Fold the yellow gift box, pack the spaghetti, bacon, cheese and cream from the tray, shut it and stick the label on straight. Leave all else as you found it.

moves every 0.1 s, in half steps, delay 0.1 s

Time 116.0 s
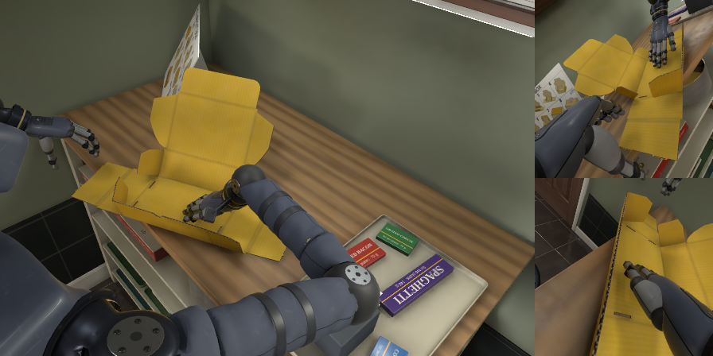C541 R474692420507600495422509562030t556604574i527644597m504653602r482644598l460623585e534641343 L380669460523597507406524476092t515507624i521401626m504399626r488399622l473402606e290624398

Rm503490509 L475508498500512500500l499495497
hold
L499502502499502502500
Rm502489510
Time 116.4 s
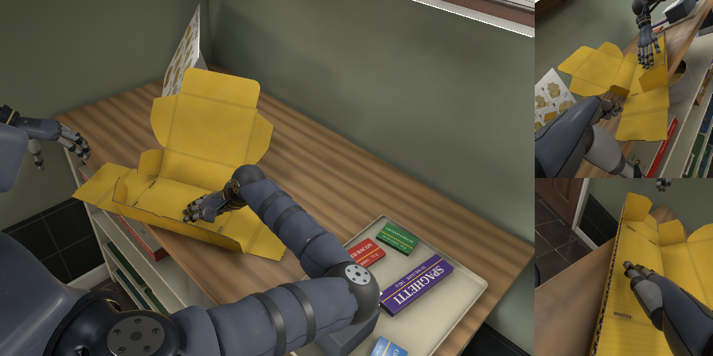C541 R474692420508600495422509562030t556604574i527644597m504653601r482644598l460623585e534641343 L374670459524597504404524486096t514512623i521394624m504394626r488394622l473399604e289623396

Rm502489511
Lt501501499i500498499m500499499
Lt501508497i500491496m500494497r500497498l499496498
Lt499515492i500486492m500489493r500489494l499494497
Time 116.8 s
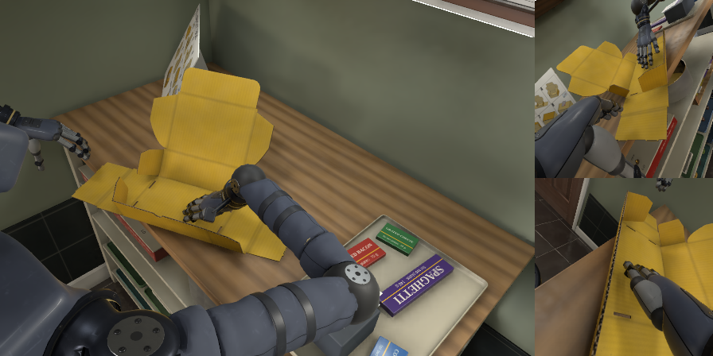C541 R474692420508600495422509562030t556604574i527644597m504653601r482644598l460623585e534641343 L374670459523597504404524486096t515512623i521393624m504393626r488394622l473399604e290623396

Lt500520487i500481486m500482487r500485491l498486490
Rm502489512 Lt499516488i500487489m500482486r500480485l498484487
Lt500510491i500490491l498484485
Lm500494495r500491492
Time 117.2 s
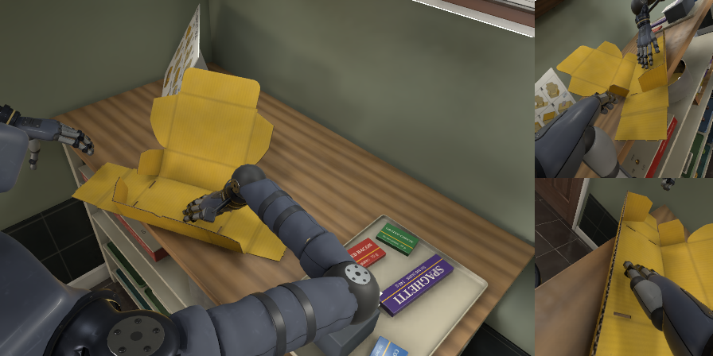C541 R474692420508600495422509562030t556604574i527644597m504653601r482644598l460623585e534641343 L374670459523597504404524486096t515531612i521375611m504376613r488378612l471386595e290623396

Rm502489511 Lt501502497l499494493
Rm502490510
L490510504500502500500
L476522506500504500500
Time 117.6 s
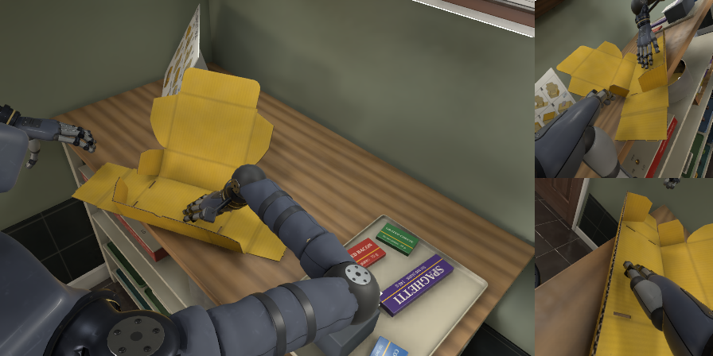C541 R474692420508600496422509562030t556604574i527644597m504653602r482644598l460623585e534641343 L374670459523597504404524486096t515537606i521370607m504370608r488369604l470376584e290623396

L463534507499506497500
L455540510499508497500
L451546510501508498500
L451550510501508498500
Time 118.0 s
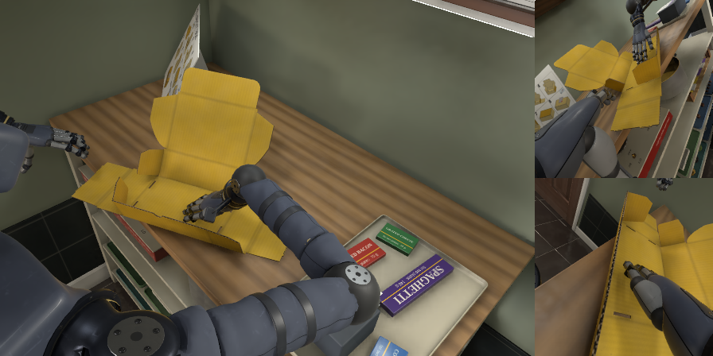C541 R474692420508600495422509562030t556604574i527644597m504653602r482644598l460623585e534641343 L367676460525597503404525491096t516537606i521370607m504370608r488369604l469375583e289623395

L453550509499508497500
L458550509499508497500
L467550506500506500500
L479548504500504500500
